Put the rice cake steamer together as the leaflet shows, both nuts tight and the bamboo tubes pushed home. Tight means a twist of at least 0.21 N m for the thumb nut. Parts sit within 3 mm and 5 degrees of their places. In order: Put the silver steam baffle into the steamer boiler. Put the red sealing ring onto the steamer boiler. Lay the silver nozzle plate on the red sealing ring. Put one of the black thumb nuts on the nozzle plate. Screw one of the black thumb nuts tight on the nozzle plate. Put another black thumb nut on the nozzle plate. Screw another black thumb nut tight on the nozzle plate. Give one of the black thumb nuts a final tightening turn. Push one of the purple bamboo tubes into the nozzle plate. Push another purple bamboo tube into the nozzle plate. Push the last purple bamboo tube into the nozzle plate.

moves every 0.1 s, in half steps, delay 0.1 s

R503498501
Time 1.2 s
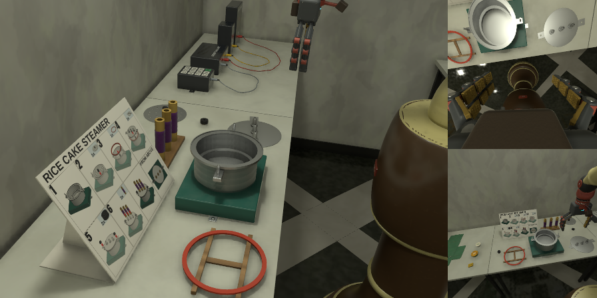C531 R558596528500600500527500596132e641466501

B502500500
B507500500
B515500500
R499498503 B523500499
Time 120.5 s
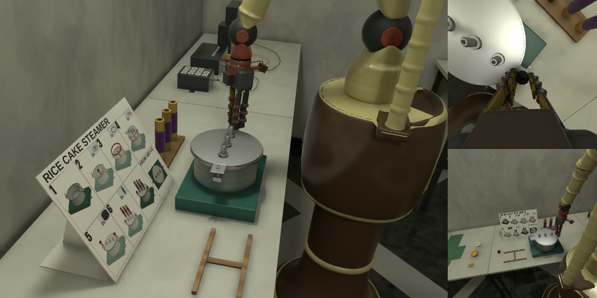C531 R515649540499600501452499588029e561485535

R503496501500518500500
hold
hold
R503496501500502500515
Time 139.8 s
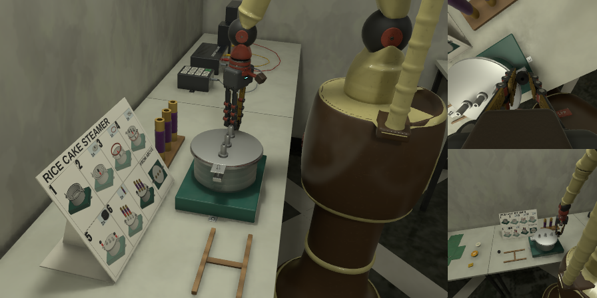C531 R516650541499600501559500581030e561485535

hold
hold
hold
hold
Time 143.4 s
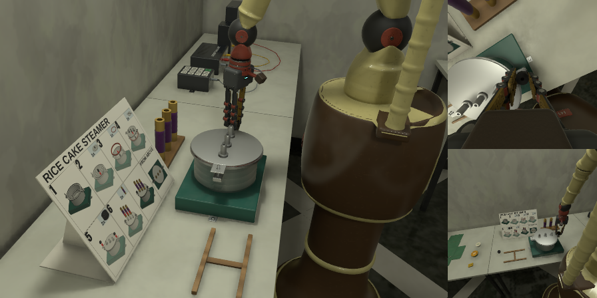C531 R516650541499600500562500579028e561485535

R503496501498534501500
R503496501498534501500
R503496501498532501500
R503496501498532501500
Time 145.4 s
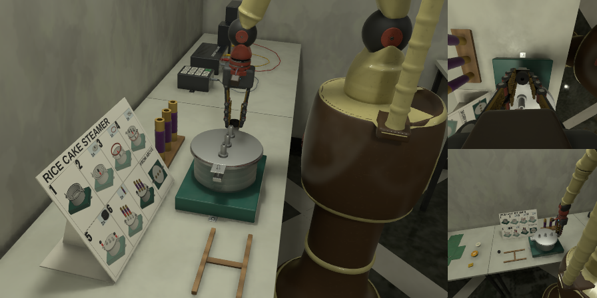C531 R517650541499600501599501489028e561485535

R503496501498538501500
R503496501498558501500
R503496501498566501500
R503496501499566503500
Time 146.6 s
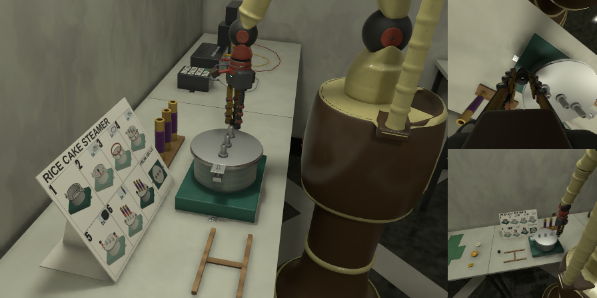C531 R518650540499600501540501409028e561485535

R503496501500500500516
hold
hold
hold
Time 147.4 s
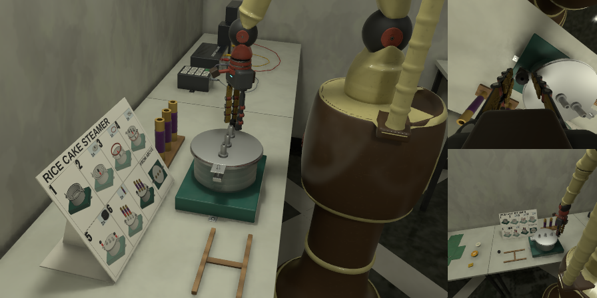C531 R518650539499600501540501409045e561485535

hold
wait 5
R503498501500486500500
R503498501500462500500
R501498502500442500500
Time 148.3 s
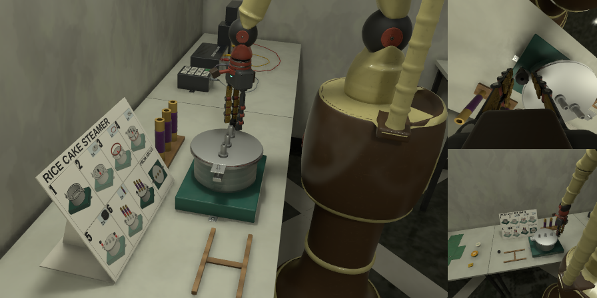C531 R518650540499600501551501414045e561485535

R501496502500434500500
R503496501501434502500
R503496501501434502500
R504498500500434500500
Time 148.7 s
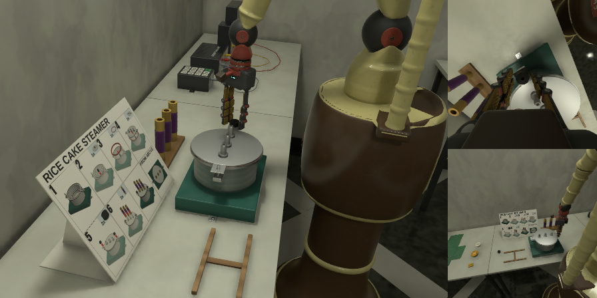C531 R518650540498600501581502441045e561485535

R503498501500434500500
R504498503500436500500
R502496504500436500500
R503496501502434499500
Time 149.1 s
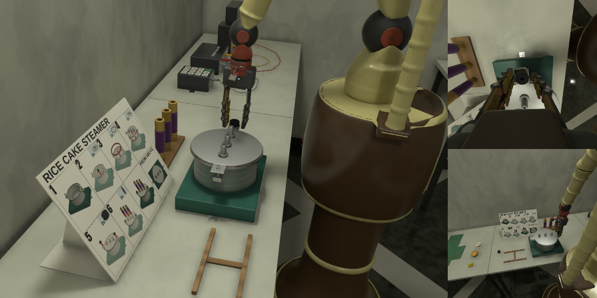C531 R517650541498600500599502483045e561485535

R500496500503434501500
R502498499501434502500
R503498501500436500500
R504498503500436500500
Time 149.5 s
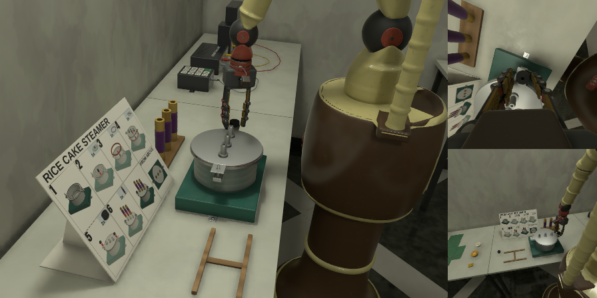C531 R517650541498600500594502535045e561485535

R502496504500434500500
R504496503500434500500
R503496501500434500500
R503498501502434499500
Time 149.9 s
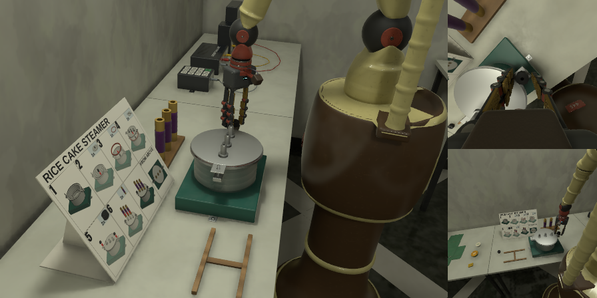C531 R516650541498600500572501569045e561485535

R501498502503434501500
R501498502501434502500
R503496501500436500500
R503496501500436500500
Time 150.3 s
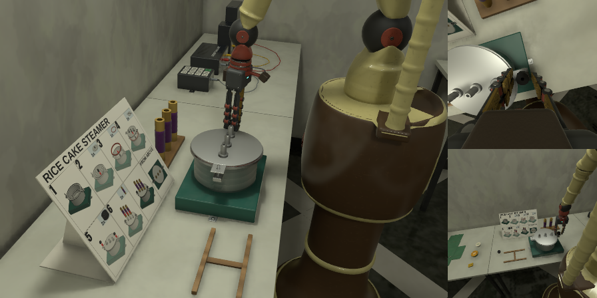C531 R515650541498600500528501596045e561485535

R503496501500434500500
R503498501500434500500
R503496501500434500500
R503496501501434502500
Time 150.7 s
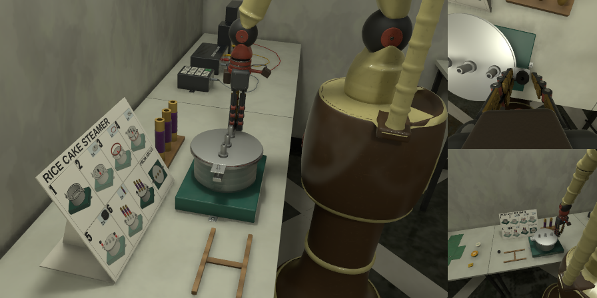C531 R515650540499600499482501598045e561486535

R501496502501448502500
hold
R501498502500494500500
hold
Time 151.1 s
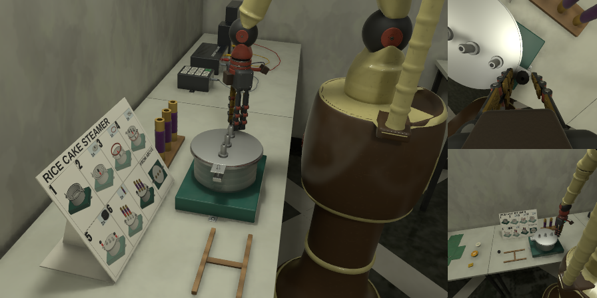C531 R515650540499600499460500592045e562486535

R503496501500500500500
R503496501
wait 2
R503498501500500500460
R503496501500500500460
R503496501500500500460
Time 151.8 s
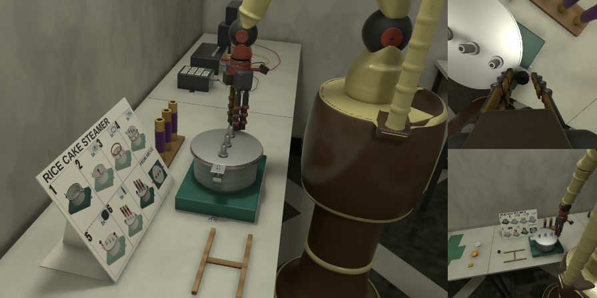C531 R515650540499600499460500591045e561486535

hold
R501498502500500500460
hold
hold
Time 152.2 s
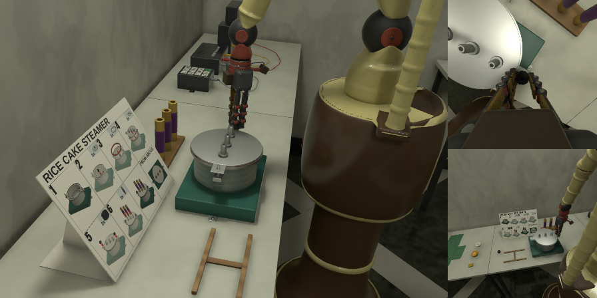C531 R515650540499600500460500591029e561486535

hold
hold
R503498501
hold
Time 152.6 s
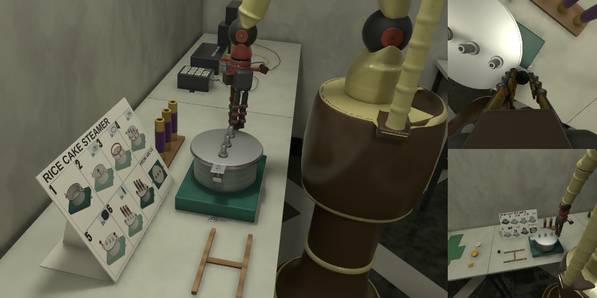C531 R515650540499600500460500591029e561486535

hold
hold
R503496501
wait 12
R503496501501518502500
R503496501498550501500
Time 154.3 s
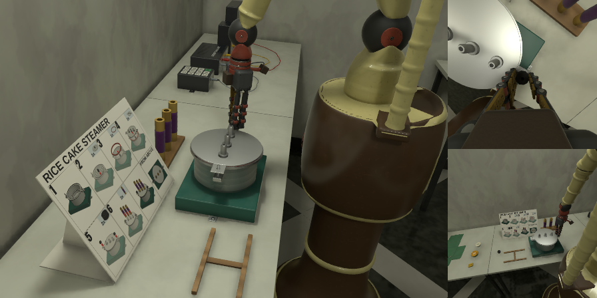C531 R515650540499600500460500592029e561486535

R503496501498574501500
R504496503498584501500
R504496503498586501500
R504496503498586501500
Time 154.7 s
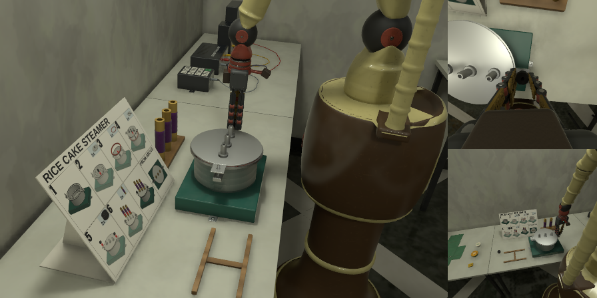C531 R515650541499600500518500598029e561485535

R503496501498584501500
R503496501498584501500
R503496501498586501500
R503496501499586503500
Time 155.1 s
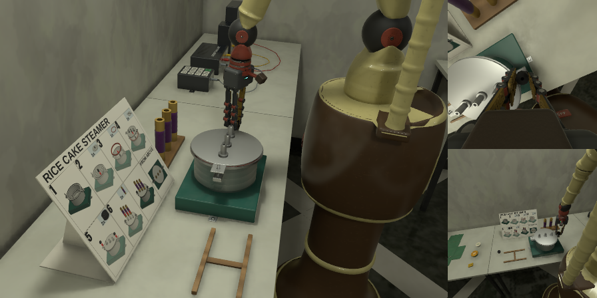C531 R516650541499600500564500577029e561485535

R503496501499586503500
R503496501497584504500
R503496501497584504500
R503496501497586504500
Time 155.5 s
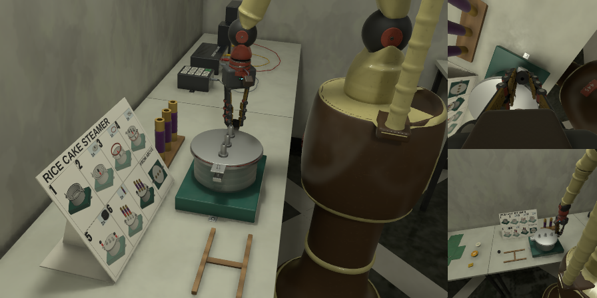C531 R517650541499600501596500527029e561485535

R503496501499586503500
R503496501499586503500
R503496501499584503500
R503496501499584503500
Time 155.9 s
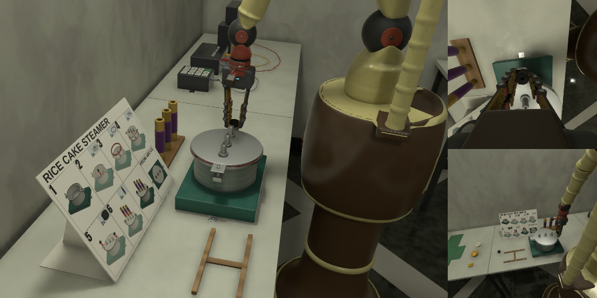C531 R517650541500600501595500468029e561486535

R503496501499584503500
R503496501499586503500
R501496502499586503500
R501496502499568503500
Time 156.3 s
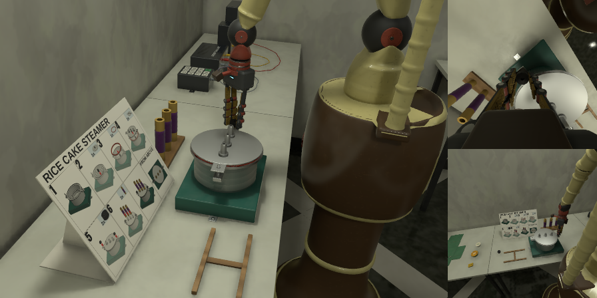C531 R518650540500600501560500420029e561486535

R501496502499536503500
hold
hold
R503498501500500500516
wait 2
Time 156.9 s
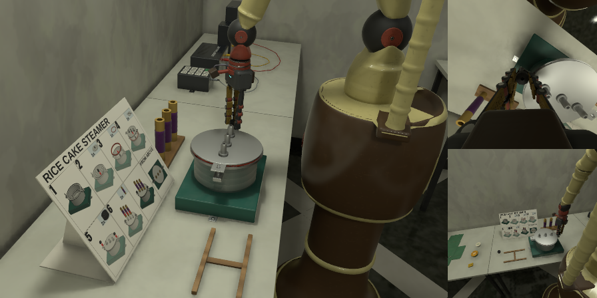C531 R518650539500600501540500408029e561486535

hold
hold
hold
hold
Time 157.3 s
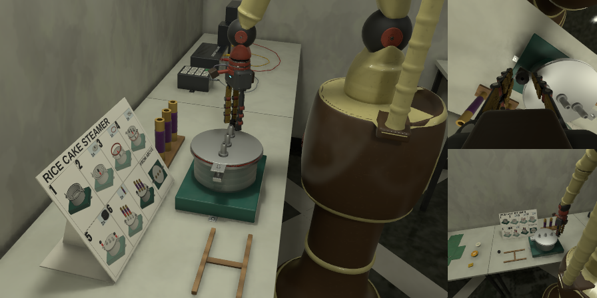C531 R518650539500600501540500408045e561486535

hold
hold
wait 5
R501496502500486500500
R501496502500462500500
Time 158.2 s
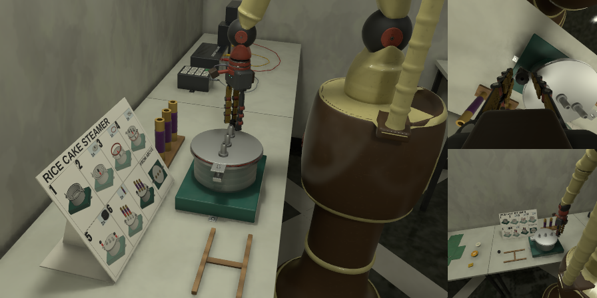C531 R518650539500600500540500408045e561486535

R503496501500442500500
R504498503500434500500
R504498503501434502500
R501498502501434502500
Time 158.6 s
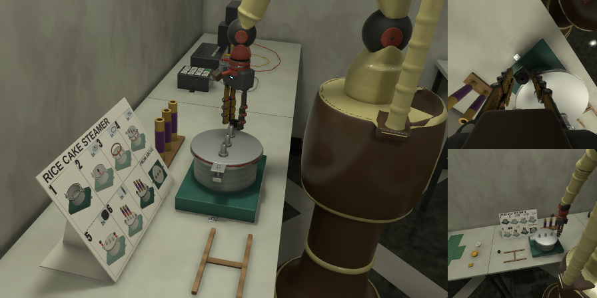C531 R518650540500600501569500428045e561486535

R503496501500434500500
R503496501500434500500
R504496503500436500500
R503498501502436499500
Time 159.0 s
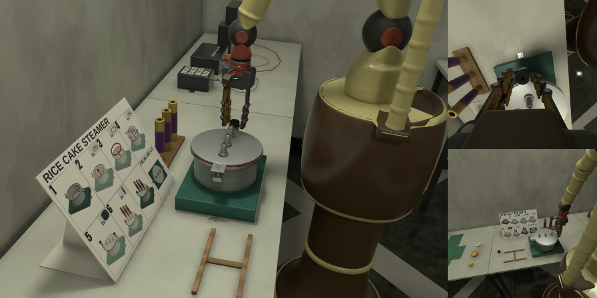C531 R517650541499600501594501467045e561486535

R503496501502434499500
R503498501500434500500
R503496501501434502500
R503498501501436502500
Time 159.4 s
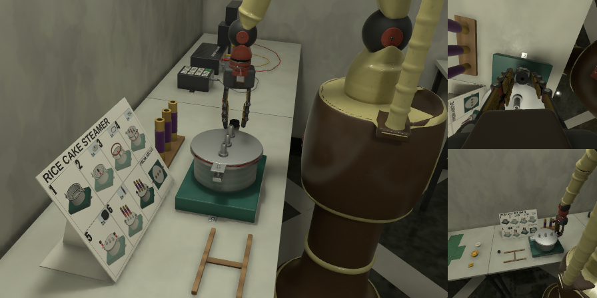C531 R517650541499600501599501512045e561485535

R503496501500436500500
R503498501500434500500
R503498501500434500500
R503498501502434499500
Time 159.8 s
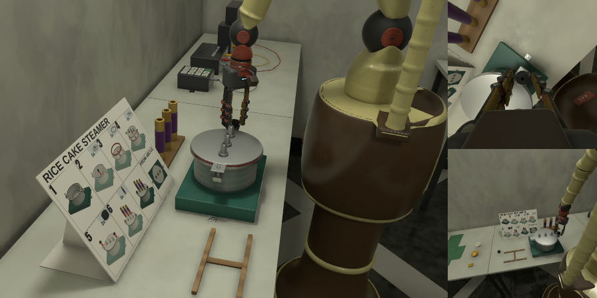C531 R516650541498600501583501555045e561485535

R504496503502434499500
R504496503500434500500
R504498503500436500500
R503498501501436502500
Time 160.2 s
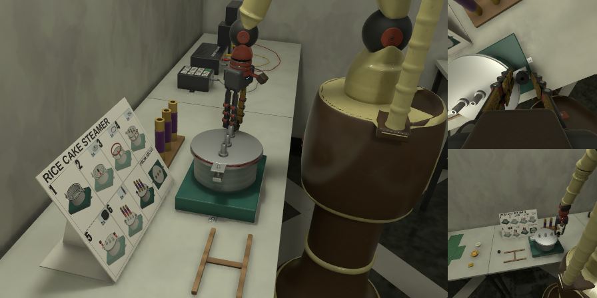C531 R516650541498600500544500590045e561485535

R502498499501434502500
R503498501500434500500
R503498501502434499500
R503496501500434500500
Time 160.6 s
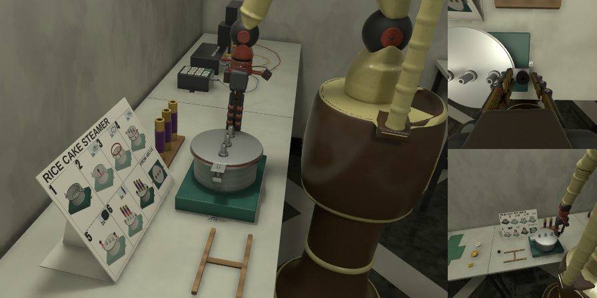C531 R515650540498600500500500600045e561485535

R503496501501434502500
R503496501501448502500
R503498501
R501498502500492500500
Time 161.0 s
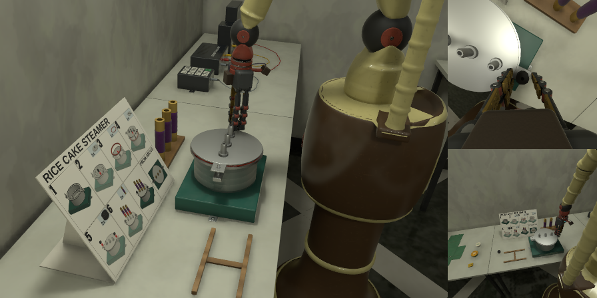C531 R515650540497600500463499593045e561485535

hold
hold
R503496501
hold
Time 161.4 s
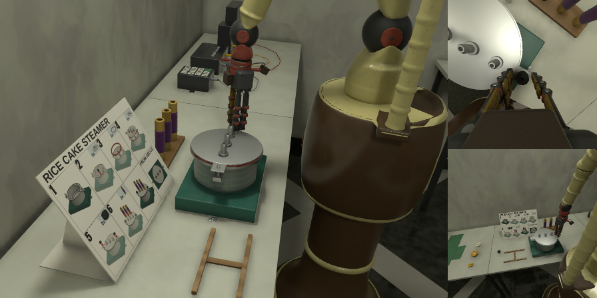C531 R515650540498600500459499591045e561485535

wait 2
R503498501500500500460
R503498501500500500460
R503496501500500500460
hold
R503496501500500500460
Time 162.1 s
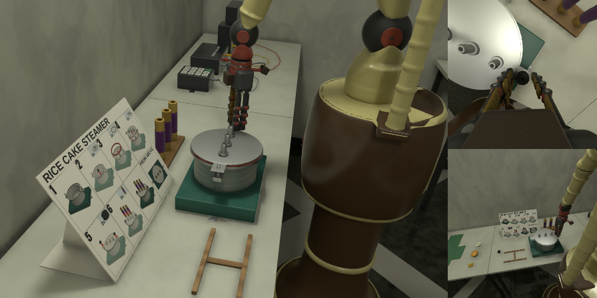C531 R515650540498600500459499591043e561485535

R503498501500500500465
R503498501
hold
hold
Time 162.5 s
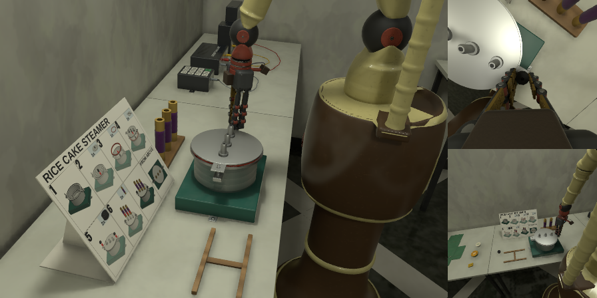C531 R515650540498600500459499591029e561485535

hold
hold
hold
hold
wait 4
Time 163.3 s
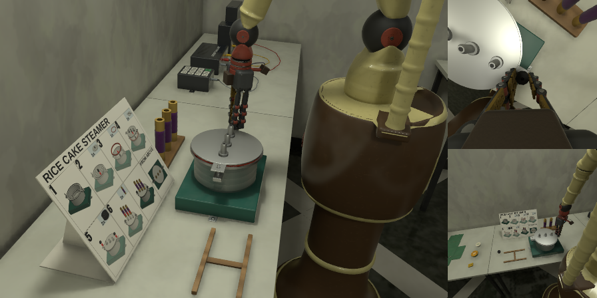C531 R515650540498600500460499591029e561485535

hold
hold
hold
hold
R504496503
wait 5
R503496501
hold
hold
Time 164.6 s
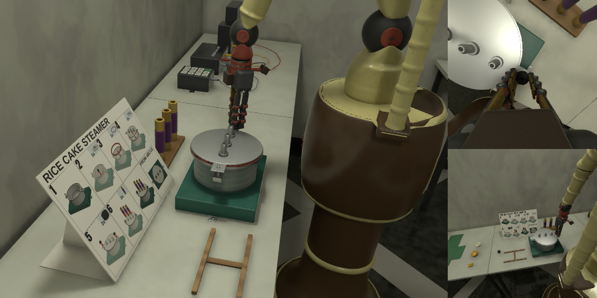C531 R515650540498600500459499591029e561485535

R503496501500514500500
R503496501500540500500
R503496501498560501500
R503498501498568501500
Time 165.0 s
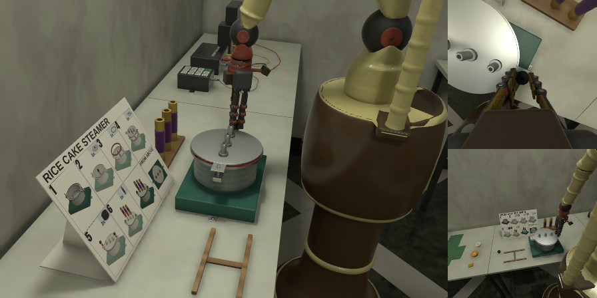C531 R515650540498600500476499597029e561485535

R503498501498568501500
R503496501498568501500
R503496501498566501500
R503496501498568501500
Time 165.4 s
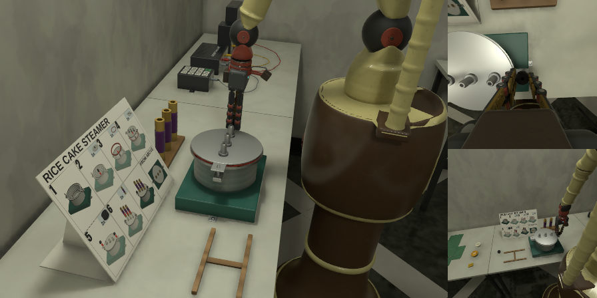C531 R515650541498600501523499597029e561485535

R503496501498568501500
R503496501498554501500
R503496501498528501500
hold
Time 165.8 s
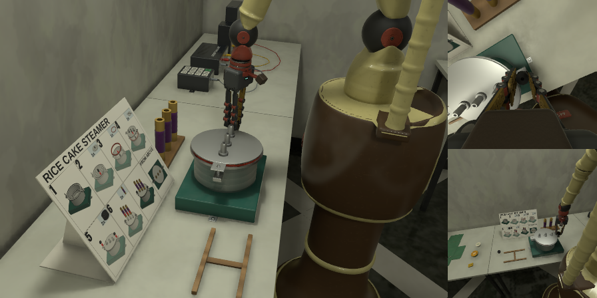C531 R516650541499600502560500580029e561485534

hold
R503496501498500501516
hold
hold
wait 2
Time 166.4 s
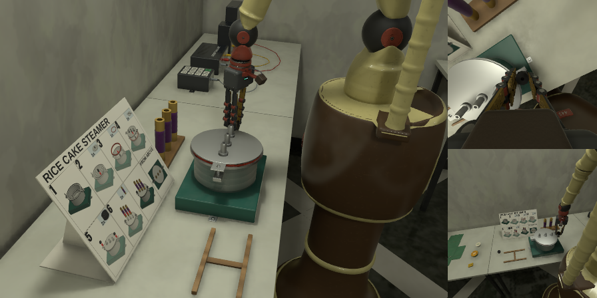C531 R516650541499600502561500580031e561485534

hold
hold
hold
hold
hold
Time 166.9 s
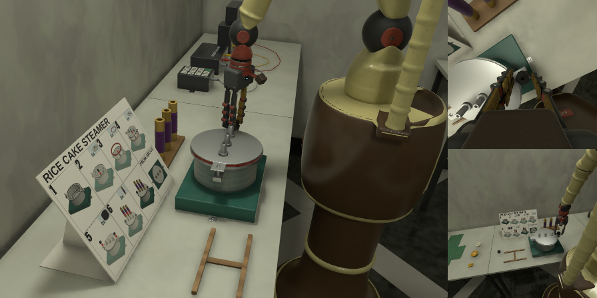C531 R516650541498600501561500580045e561485535

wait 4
R504498503499500498500
R504498503496500497481
hold
R501496502
hold
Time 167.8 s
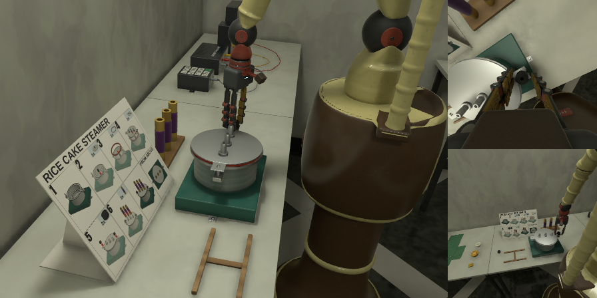C531 R516650541500600499561501579045e561485535

hold
hold
hold
hold
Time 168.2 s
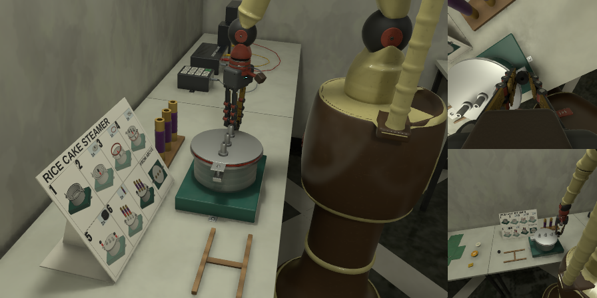C531 R516650541500600499561501580030e561485535

R503498501500496500500
R503498501500472500500
R503498501500446500500
R501498502502432499500
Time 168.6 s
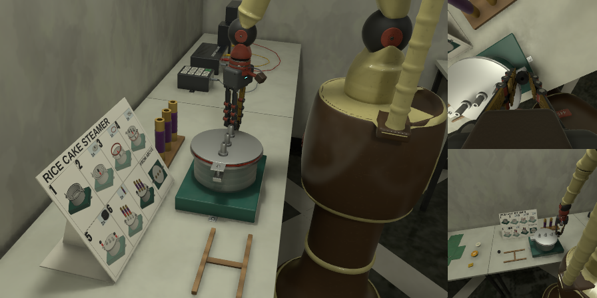C531 R516650541500600499550501586029e561485535

R501498502502430499500
R501498502500430500500
R501498502500428500500
R503498501501428502500
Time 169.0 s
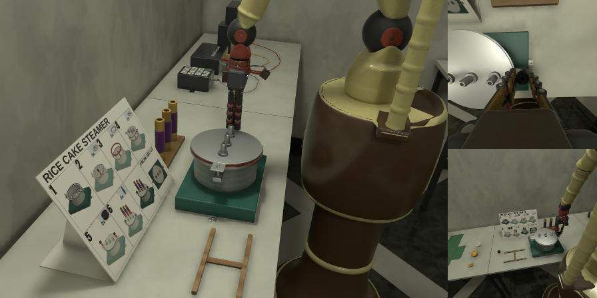C531 R515650541500600500504500600029e560486535

R503498501501434502500
R503498501500456500500
hold
hold
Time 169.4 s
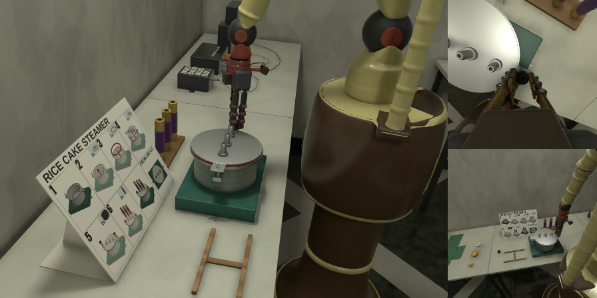C531 R515650540500600500466500594029e561486535

hold
R504498503500474500500
R504498503500448500500
R504498503501432502500
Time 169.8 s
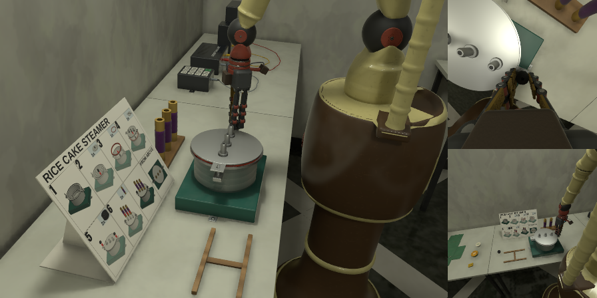C531 R515650540500600500460500592029e561486535

R504498503501432502500
R504498503500432500500
R504498503500432500500
R502498504500432500500
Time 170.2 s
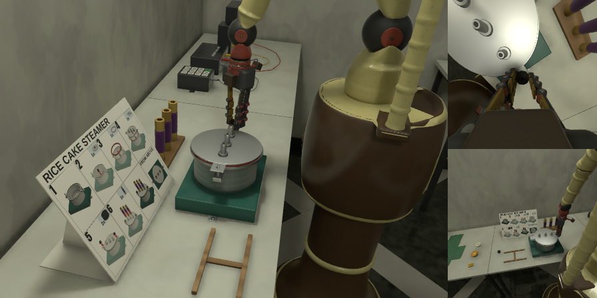C531 R515650539500600500419500559029e561486535

R501498502500432500500
R501498502501432502500
R502498504501436502500
R502498504501458502500
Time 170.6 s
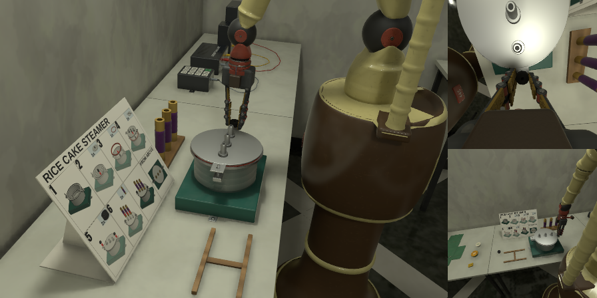C531 R515650539500600499401500515029e561486535

hold
hold
hold
R501498502502474499500
